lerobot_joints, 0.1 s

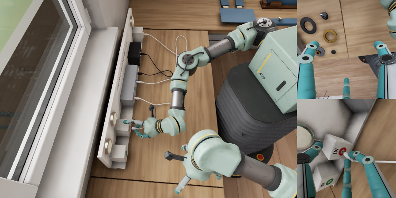R joints 83 0 -103 64 72 -104 -41, 701 -52 774, 65 -41 -64, -54 34 -77, 50, tips 0 -73 147, 15 5 149, -7 7 148. L joints 116 34 -103 76 -111 120 -90, 561 244 991, 0 0 -100, 0 -100 0, 142, tips 0 82 147, 71 -41 147, -71 -41 147. Torso joints 225. Base. Camera 716 337 1690, -11 -50 -86, -96 29 -4
{"right_j1.pos": 83.0, "right_j2.pos": 0.1, "right_j3.pos": -103.3, "right_j4.pos": 64.4, "right_j5.pos": 71.5, "right_j6.pos": -103.6, "right_j7.pos": -41.3, "right_grip.pos": 35, "right_thumb_x.pos": 0.0, "right_thumb_y.pos": -72.9, "right_thumb_z.pos": 146.6, "right_index_x.pos": 15.2, "right_index_y.pos": 5.1, "right_index_z.pos": 149.0, "right_middle_x.pos": -6.7, "right_middle_y.pos": 6.9, "right_middle_z.pos": 147.7, "left_j1.pos": 116.1, "left_j2.pos": 34.5, "left_j3.pos": -102.8, "left_j4.pos": 76.1, "left_j5.pos": -111.0, "left_j6.pos": 120.1, "left_j7.pos": -90.5, "left_grip.pos": 100, "left_thumb_x.pos": 0.0, "left_thumb_y.pos": 82.0, "left_thumb_z.pos": 146.6, "left_index_x.pos": 71.1, "left_index_y.pos": -41.0, "left_index_z.pos": 146.5, "left_middle_x.pos": -71.1, "left_middle_y.pos": -41.1, "left_middle_z.pos": 146.5, "t1.pos": 225.5, "forward.pos": 0.0, "left.pos": 0.0, "turn_left.pos": 0.0}

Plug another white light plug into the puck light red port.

{"right_j1.pos": 82.9, "right_j2.pos": 0.0, "right_j3.pos": -103.4, "right_j4.pos": 63.7, "right_j5.pos": 71.1, "right_j6.pos": -103.1, "right_j7.pos": -42.0, "right_grip.pos": 24, "right_thumb_x.pos": 0.0, "right_thumb_y.pos": -72.7, "right_thumb_z.pos": 147.0, "right_index_x.pos": 7.7, "right_index_y.pos": 4.2, "right_index_z.pos": 146.4, "right_middle_x.pos": 0.5, "right_middle_y.pos": 6.0, "right_middle_z.pos": 144.4, "left_j1.pos": 116.1, "left_j2.pos": 34.4, "left_j3.pos": -102.9, "left_j4.pos": 76.0, "left_j5.pos": -111.0, "left_j6.pos": 120.1, "left_j7.pos": -90.5, "left_grip.pos": 100, "left_thumb_x.pos": 0.0, "left_thumb_y.pos": 82.0, "left_thumb_z.pos": 146.6, "left_index_x.pos": 71.1, "left_index_y.pos": -41.0, "left_index_z.pos": 146.5, "left_middle_x.pos": -71.1, "left_middle_y.pos": -41.1, "left_middle_z.pos": 146.5, "t1.pos": 225.5, "forward.pos": 0.1, "left.pos": 0.0, "turn_left.pos": 0.0}
